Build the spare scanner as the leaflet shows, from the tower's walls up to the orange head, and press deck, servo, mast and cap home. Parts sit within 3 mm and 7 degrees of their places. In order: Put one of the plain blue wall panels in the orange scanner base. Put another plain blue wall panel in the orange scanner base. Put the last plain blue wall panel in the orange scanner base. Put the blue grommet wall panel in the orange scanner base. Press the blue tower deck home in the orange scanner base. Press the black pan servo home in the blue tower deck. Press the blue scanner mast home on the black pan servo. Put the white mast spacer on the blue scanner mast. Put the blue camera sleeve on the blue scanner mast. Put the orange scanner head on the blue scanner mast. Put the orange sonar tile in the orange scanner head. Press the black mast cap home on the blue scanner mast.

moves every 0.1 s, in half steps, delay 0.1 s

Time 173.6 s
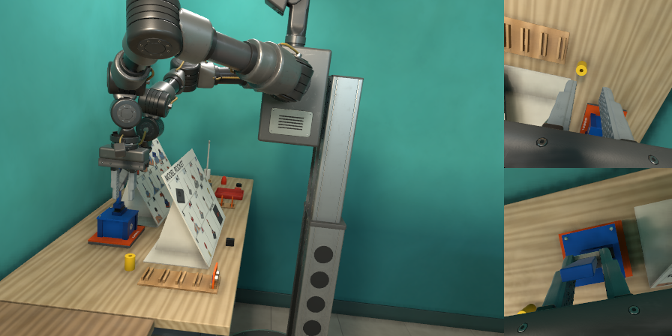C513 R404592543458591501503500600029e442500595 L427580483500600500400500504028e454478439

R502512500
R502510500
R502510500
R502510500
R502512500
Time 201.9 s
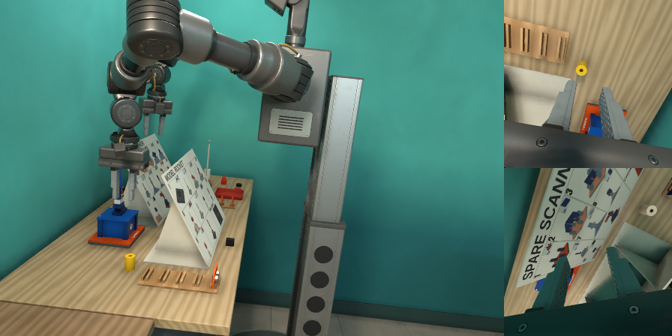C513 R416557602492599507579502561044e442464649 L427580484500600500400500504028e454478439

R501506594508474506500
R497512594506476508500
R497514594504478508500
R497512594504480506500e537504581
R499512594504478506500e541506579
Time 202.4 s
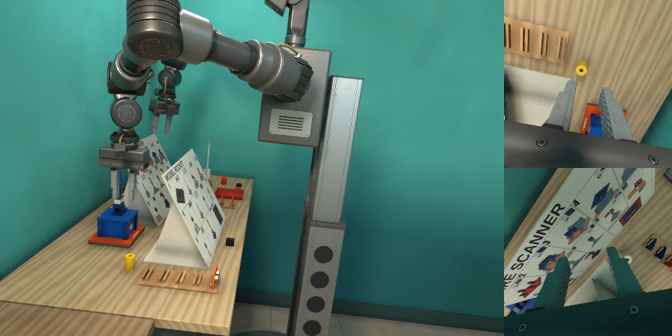C513 R416559627484598511563502578044e448464669 L427580484500600500400500504028e454478439

R501512590504478508500e545510580
R499512590504478508500e549514580
R499514590504478508500
R499514590504478508500e557534580
R499514588504478508500e563544582
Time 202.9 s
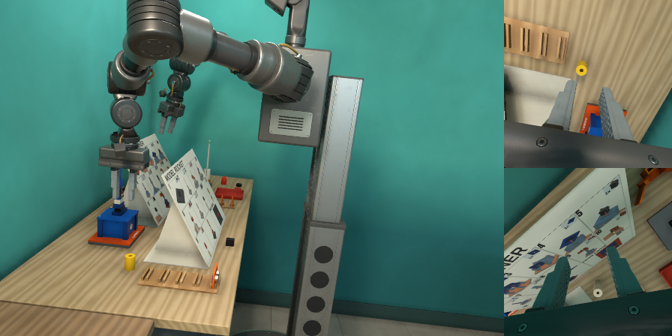C513 R416563651476596510546502589044e461467690 L427580484500600500400500504028e454478439

R499512590504478508500
R499514592504478506500
R499512592504478506500e574544565
R499512590504478508500
R497514588504478508500
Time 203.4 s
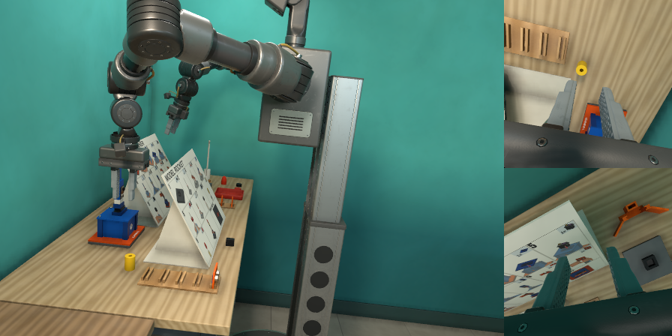C513 R416566675468595508527501596044e478478709 L427580484500600500400500504028e454478439

R493520582502480508500
R482538571502484506500
R472558557502488506500
R466570547500490506500
R465574543500492506500
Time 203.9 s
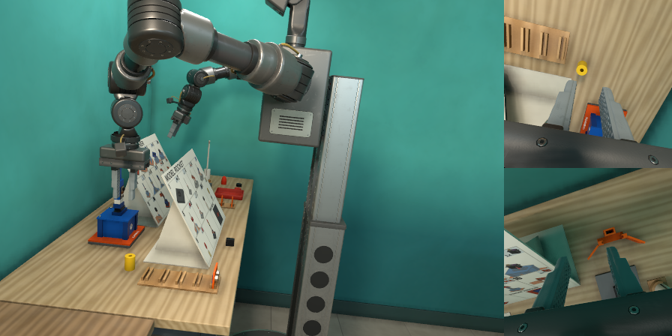C513 R413575695462592504511500599044e490487716 L427580484500600500400500504028e454478439

R465576541500492506500
R467576539500492506500
R475580529500494504500
R485586517500496502500
R492592504
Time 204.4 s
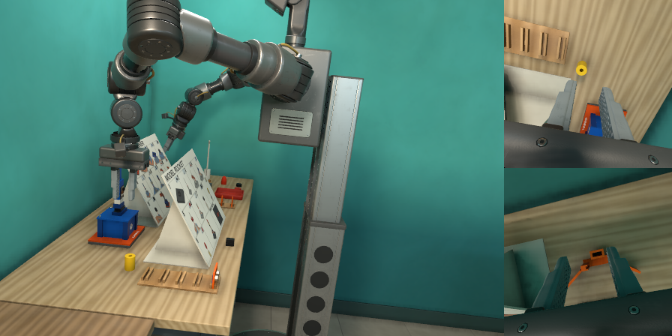C513 R404595706458591502504500600044e485497714 L427580484500600500400500504028e454478439

R498592496
R502578494
R502554496
R502528496
hold
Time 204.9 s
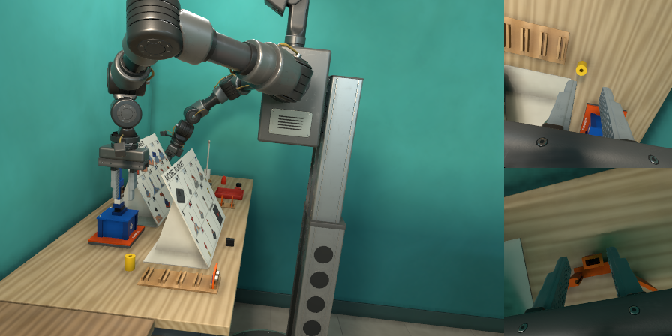C513 R404615707458591501503500600044e479509710 L427580484500600500400500504028e454478439

R500500498
hold
hold
R500502500
R498506500
R496508502500500500497
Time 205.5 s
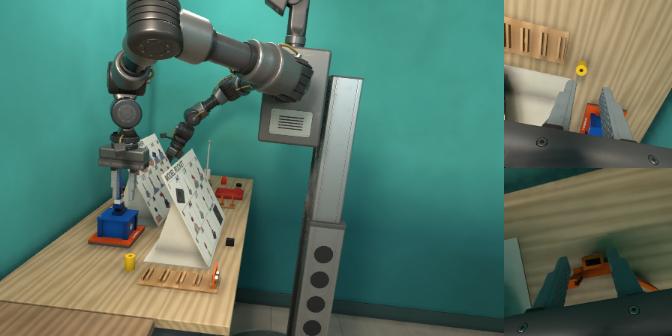C513 R404617706458591501503500600044e479510709 L427580484500600500400500504028e454478439

R496510502
R496510502
R498512502
R498512502
R498512502
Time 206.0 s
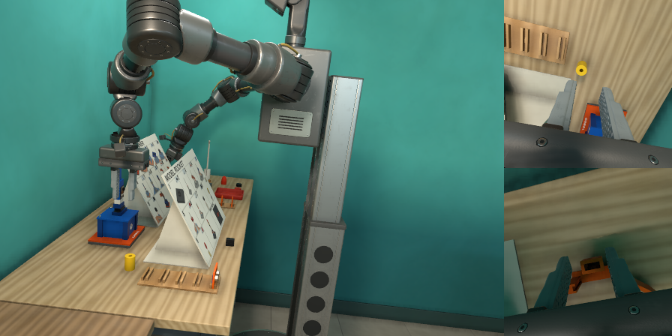C513 R403619707458591501503500600041e477512708 L427580484500600500400500504028e454478439

R498510500
R500512500
R500512500
R500512500
R500510500
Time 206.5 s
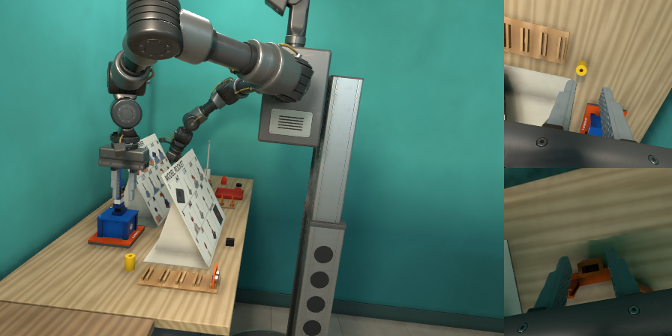C513 R402623707458591501503500600041e476515707 L427580484500600500400500504028e454478439

R502510500
R502512500
R500512500
R498512500
R498510500
